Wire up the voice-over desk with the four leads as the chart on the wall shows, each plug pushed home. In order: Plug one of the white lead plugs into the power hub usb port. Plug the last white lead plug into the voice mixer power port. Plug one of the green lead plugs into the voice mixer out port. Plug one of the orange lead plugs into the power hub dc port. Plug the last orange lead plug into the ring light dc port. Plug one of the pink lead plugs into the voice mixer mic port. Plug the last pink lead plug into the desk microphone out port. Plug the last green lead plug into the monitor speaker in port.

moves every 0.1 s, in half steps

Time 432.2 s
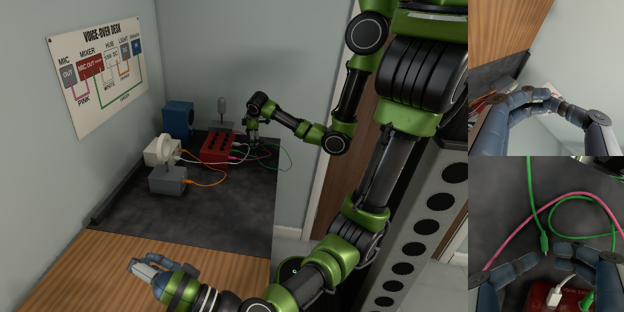C533 R524666533502600493523493403019t500482629i512518630m488518630e601626480 L459616336427520565446425463000t500504629i512498630m488497630e574625362

R498542498t500502499i500498499m500498499
R500536500t500499501i500501501m500501501
R502532500t500500501i500500501m500499501
R508522503m500500501
R512512503
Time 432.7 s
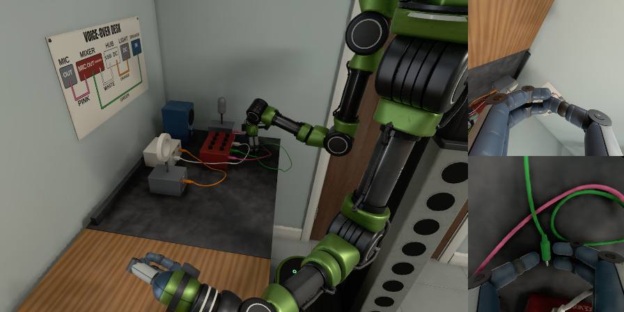C533 R524672533501600495524495403018t500483629i512518631m488518631e603626479 L459615336427520565446425463000t500504629i512498630m488497630e574625362

R518508504
R522506504t500498501
R522506504
R522506506496500500500t500497502
R516506503492500497500
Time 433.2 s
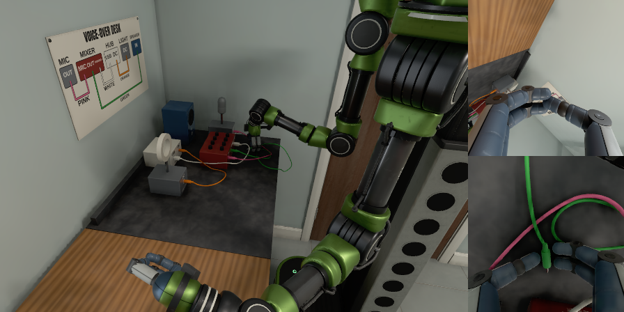C533 R527672534501600495524495403017t500484628i512517631m488518631e605626478 L459616335427520565446425463000t500504629i512498630m488497630e574625362

R512508503488500497500t500501502i500495500m500495500
R508508501486500495500t500503502
R506510501486502497500i500495500m500495500
R506510499488500497500t500503502i500494500m500495500
Rt500498502i500495500m500499500
